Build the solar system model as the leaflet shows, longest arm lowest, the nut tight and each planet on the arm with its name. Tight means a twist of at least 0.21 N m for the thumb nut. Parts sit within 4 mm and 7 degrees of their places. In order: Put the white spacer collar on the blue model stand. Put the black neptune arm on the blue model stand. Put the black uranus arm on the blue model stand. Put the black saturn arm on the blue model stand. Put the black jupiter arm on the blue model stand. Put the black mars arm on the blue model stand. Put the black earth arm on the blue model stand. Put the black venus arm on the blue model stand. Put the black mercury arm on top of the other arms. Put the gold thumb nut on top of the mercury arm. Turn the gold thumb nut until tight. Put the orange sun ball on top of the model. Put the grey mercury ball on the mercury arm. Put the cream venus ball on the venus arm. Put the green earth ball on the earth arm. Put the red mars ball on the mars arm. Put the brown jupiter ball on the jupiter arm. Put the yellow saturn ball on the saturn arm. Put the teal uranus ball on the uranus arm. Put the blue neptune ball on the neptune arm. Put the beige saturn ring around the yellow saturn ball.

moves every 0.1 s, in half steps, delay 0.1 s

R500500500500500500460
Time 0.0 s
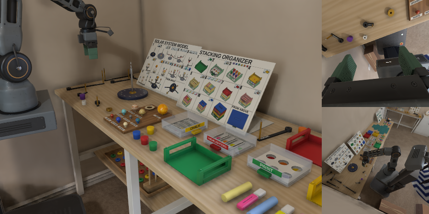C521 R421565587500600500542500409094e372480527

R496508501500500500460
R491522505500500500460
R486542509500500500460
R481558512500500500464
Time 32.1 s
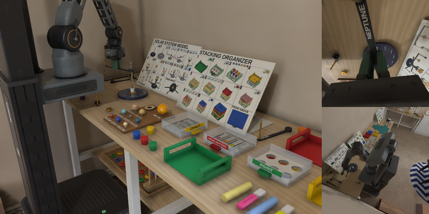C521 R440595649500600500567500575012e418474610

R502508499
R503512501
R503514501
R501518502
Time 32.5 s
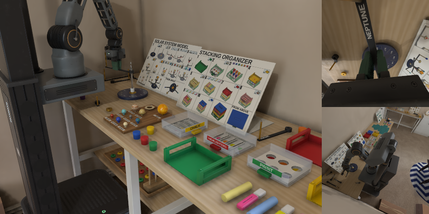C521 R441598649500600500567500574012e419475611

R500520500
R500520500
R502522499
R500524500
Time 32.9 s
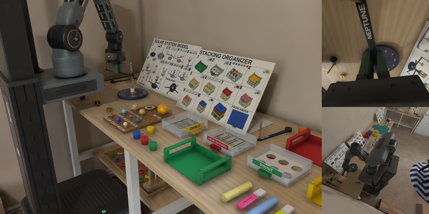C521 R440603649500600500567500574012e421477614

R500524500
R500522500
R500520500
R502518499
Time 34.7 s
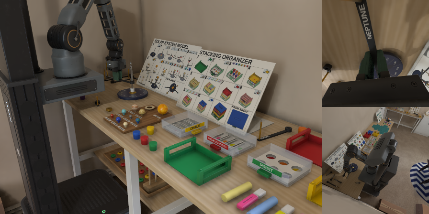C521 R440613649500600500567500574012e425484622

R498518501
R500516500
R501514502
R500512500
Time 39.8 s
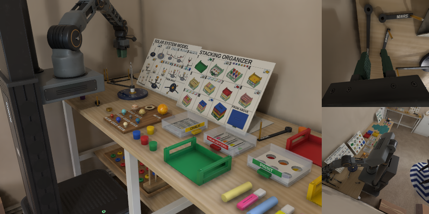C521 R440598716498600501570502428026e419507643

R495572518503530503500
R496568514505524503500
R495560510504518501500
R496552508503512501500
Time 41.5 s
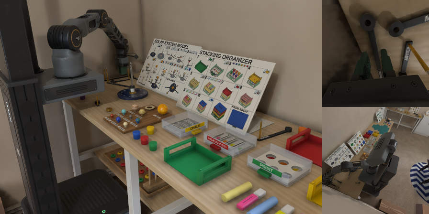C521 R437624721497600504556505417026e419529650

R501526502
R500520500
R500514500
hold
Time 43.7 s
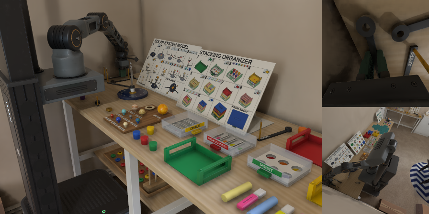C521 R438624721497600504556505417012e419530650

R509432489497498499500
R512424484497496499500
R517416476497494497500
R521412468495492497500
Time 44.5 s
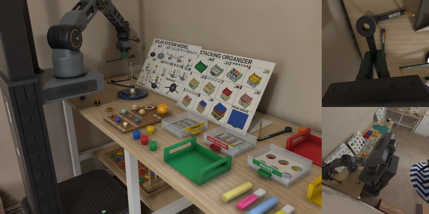C521 R446590706500600501569500427012e420500638

R517460409498468501500
R516466405498466501500
R517470400498464501500
R518468398498464501500
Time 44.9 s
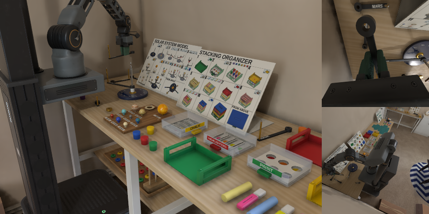C521 R449583689500600500582500443012e420485625

R519470400500464500500
R518470404499466498500
R519470406497466499500
R521472405498464501500
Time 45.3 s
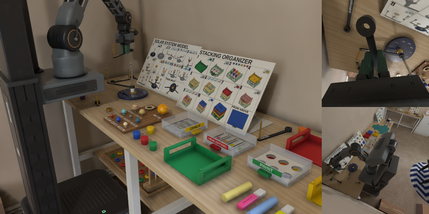C521 R453576666501600500595500469012e419475611

R525484400498464501500
R528494395498464501500
R530500396498464501500
R531498398500464500500
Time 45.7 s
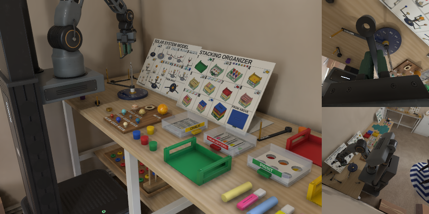C521 R458575647500600500600500491012e417469598

R527500399500466500500
R526502404499466498500
R524504411497468499500
R523502419497472499500
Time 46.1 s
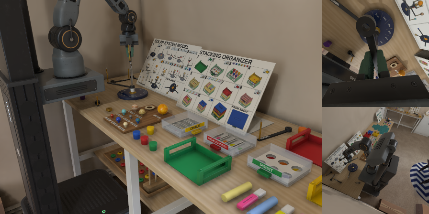C521 R464575625500600500598500518012e416466589

R519502433498476501500
R517502447500480500500
R513502460500486500500
R508502472499490498500
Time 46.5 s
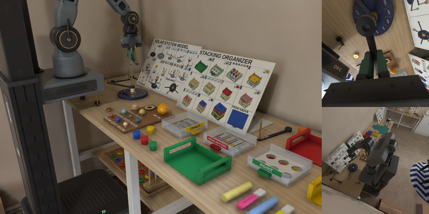C521 R467575615500600501596500529012e415465585

R504508486
R503516495
R502518499
R502514499
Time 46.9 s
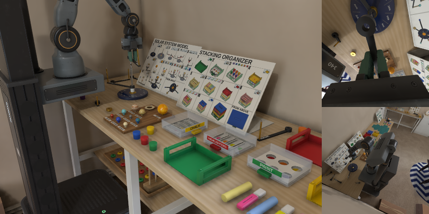C521 R467578613501600500595499532012e417466585

R502510499
hold
hold
R501500502
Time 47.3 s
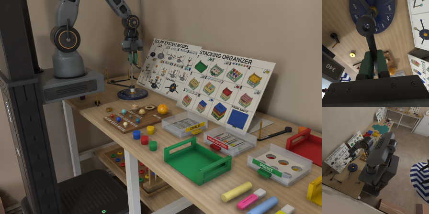C521 R467579613501600500595499532012e418466586

hold
hold
R499500498499500503500
R501502497499500504500
R502502499497500505500
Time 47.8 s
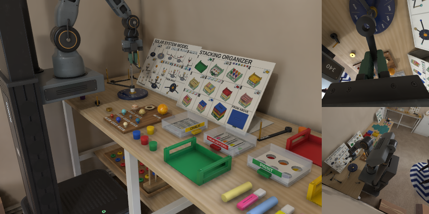C521 R467580613499600500595501532012e419467586

R502502499497500505500
R502504499497500505500
R502508499
R502512499501500502500
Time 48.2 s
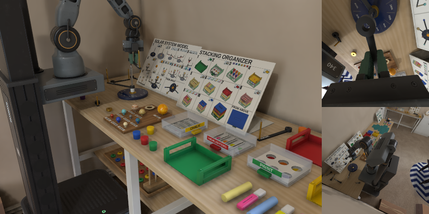C521 R468581613496600498595505531012e421467587

R500514500
R500516500
R500520500
R500520500
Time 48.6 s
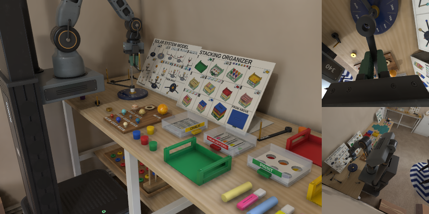C521 R468584613495600499595505531012e423468589

R499520498
R499518498
R500516500
R500512500
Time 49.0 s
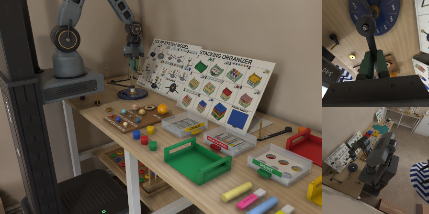C521 R468588613495600499595505532012e426470590

hold
hold
R500500500
hold
hold
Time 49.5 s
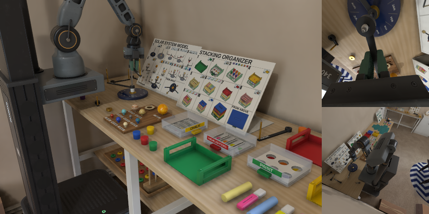C521 R468589613496600499595505531012e427470590

R501500502
hold
R501502502
R500504500
R500506500
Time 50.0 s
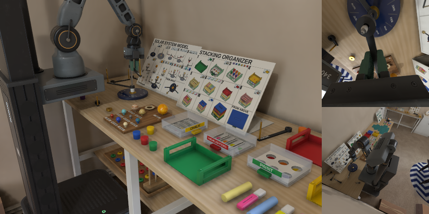C521 R468589613496600499595505531012e427470591

R500506500
R499508498
R499510498
R500514500
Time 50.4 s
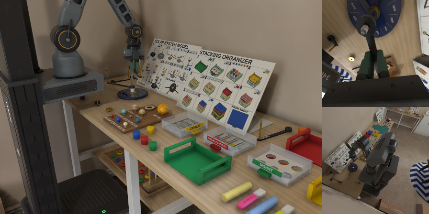C521 R468591613495600499595505532012e428471591

R501516502
R500518500
R500520500
R500522500
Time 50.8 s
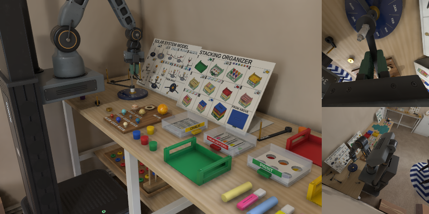C521 R468595613496600499595505532012e431473593

R500522500
R501520502
R501518502
R501516502
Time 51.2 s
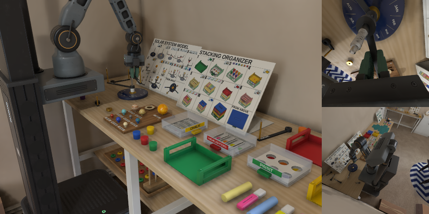C521 R468600613495600499595505532012e435475595

R501512502
hold
hold
hold
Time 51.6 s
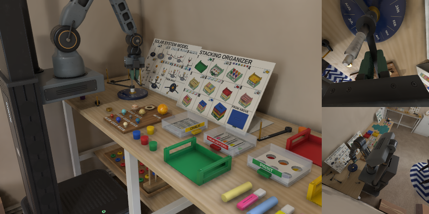C521 R468601613495600499595505532012e436476595

R500504500
R499508498
R499514498
R499516498
R499520498
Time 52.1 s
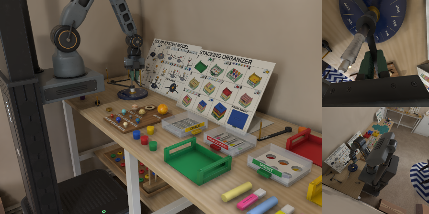C521 R468603613496600499595505532012e438477596

R499522498
R500524500
R500524500
R500522500
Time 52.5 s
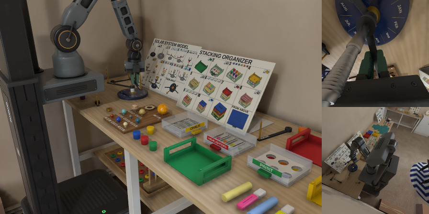C521 R468608613495600499595505531012e441480598

R500522500
R502520499
R502520499
R502514499
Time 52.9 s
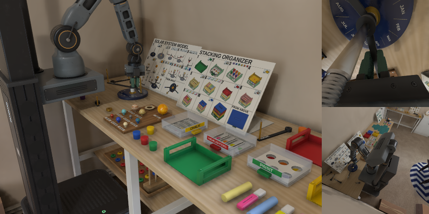C521 R468613613495600499595505532012e444483600

R500510500
R502506499
R502506499
hold
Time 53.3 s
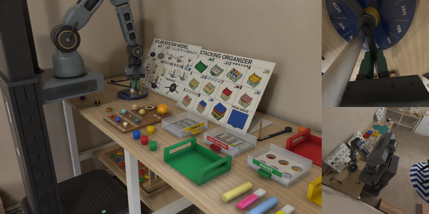C521 R468614613495600499595505532012e446484600

hold
hold
R500500500500502500514
hold
hold
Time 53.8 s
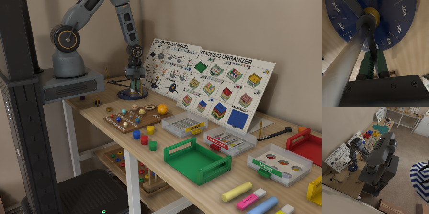C521 R468614613495600499595505532012e446485600

hold
hold
hold
hold
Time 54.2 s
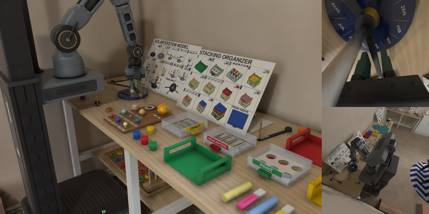C521 R468614613495600499595505531026e446485600

hold
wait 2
R499482498499500498504
R501462496
R501440496
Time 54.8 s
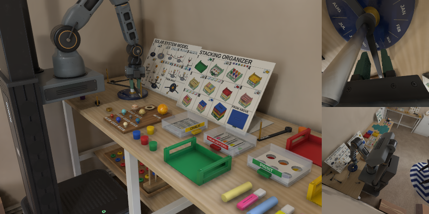C521 R468609613496600499595504531030e443482599

R501424497501500497500
R503410497501500496500
R501400497501500496500
R494404502501502497500
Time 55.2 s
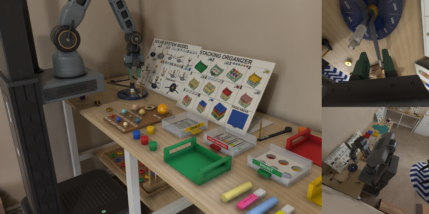C521 R468590612499600500595501531030e429471591

R480418510501506497500
R455438525499516498500
R432456536500522500500
R418468545500528500500
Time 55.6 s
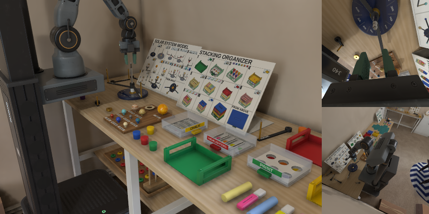C521 R458578618501600500598499520030e413465585

R414472548501530502500
R413474550501530502500
R414476552501530502500
R417478549501528502500
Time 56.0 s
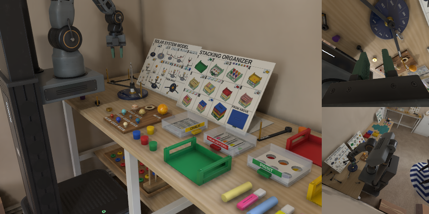C521 R440573628501600500600499498030e403463581

R424480545501526502500
R439486534501520502500
R455490525501514502500
R477496514
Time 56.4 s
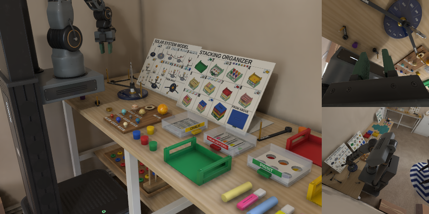C521 R429570634501600499599499486030e400463579

hold
hold
R501500502502502499500
hold
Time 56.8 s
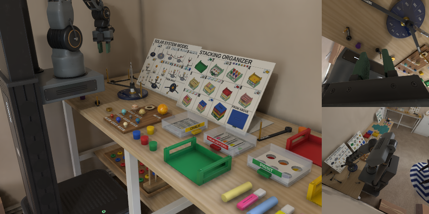C521 R428570635500600500599500485030e400463579

R500500500500500500500
hold
B498500504
B495500512
B490500522
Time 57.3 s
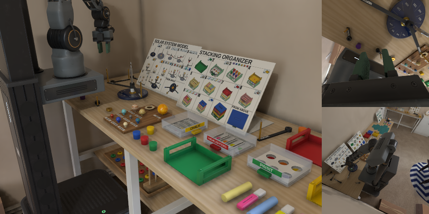C521 R426570635500600500599500487030e399463578

B486500531
B482499539
R497500499 B479499547
R498500501 B476499554
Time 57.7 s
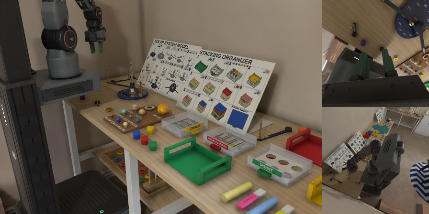C521 R413570634500600500600500497030e392463575

B473498560
B469498568
B466498572
B464498575
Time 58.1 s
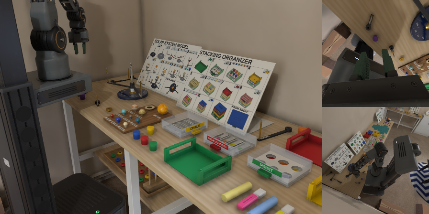C521 R391570630500600500599500515030e381463568

B464497580
R500500500 B462497584
B461497585
B460497584
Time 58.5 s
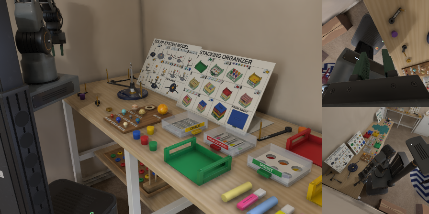C521 R364570619500600500592500538030e369463556

B460497587
B461497585
B462497582
B463497580
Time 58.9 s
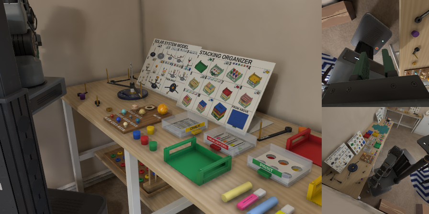C521 R339570601500600500580500560030e360463541

B464497577
B467497572
B469498565
B472498559
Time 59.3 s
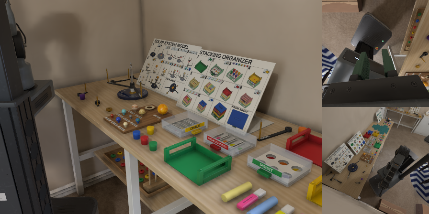C521 R323570581500600500566500575030e355463527

B475498554
B478498548
R501500502 B482499538
B486499529
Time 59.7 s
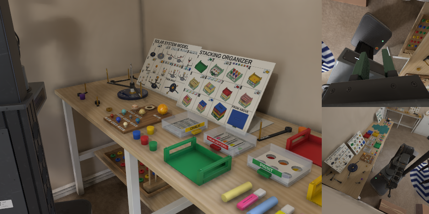C521 R314570564500600500553500585030e354463517

R501500502 B490499521
B494499514
R503500501
B500499499
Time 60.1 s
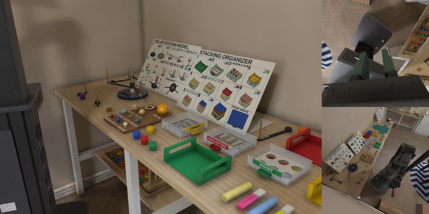C521 R313570561500600500551500586030e354463514

R501500502 B500499494
B500499489
B500499484
B500499480
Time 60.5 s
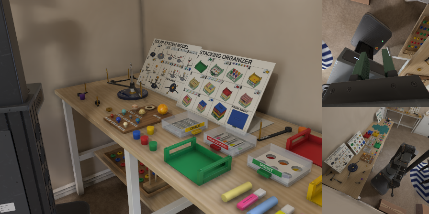C521 R315570562500600500554500584030e355463514

B500499475
B500499471
B500499467
B500499463
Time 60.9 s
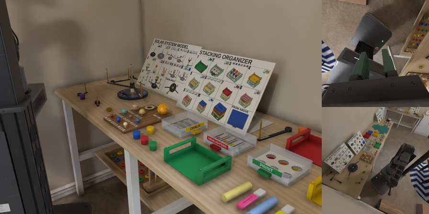C521 R321570566500600500561500579030e356463514

B500499458
B500499455
B500499451
B500499447
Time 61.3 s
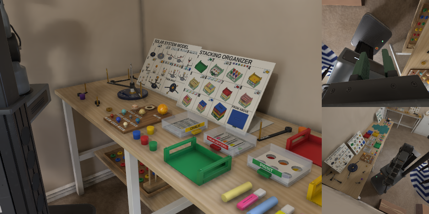C521 R329570570500600500569500572030e358463515

B499499443
B499499440
R502500499 B499499436
B500499433
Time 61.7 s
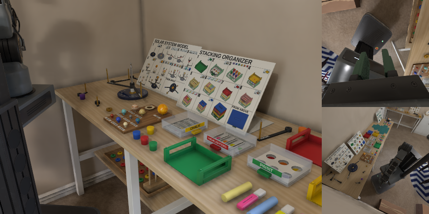C521 R342570575500600500581500559030e362463515

B500499431
B499499428
B499499426
B499499422
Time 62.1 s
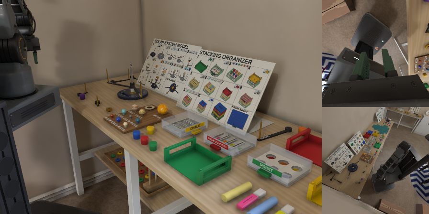C521 R359570577500600500591500541030e365463514

B499499419
B499499418
B499499415
B499499413
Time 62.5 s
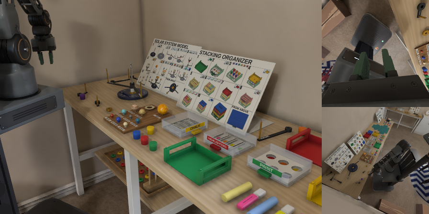C521 R380570575500600500599500515030e370463513

B499499413
B499499412
B499499411
B499498409
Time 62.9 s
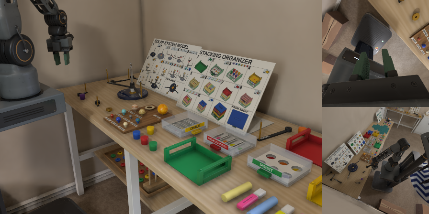C521 R397570569500600500600500493030e374463510

B498498408
B498498409
B499498407
R502500499 B499498407
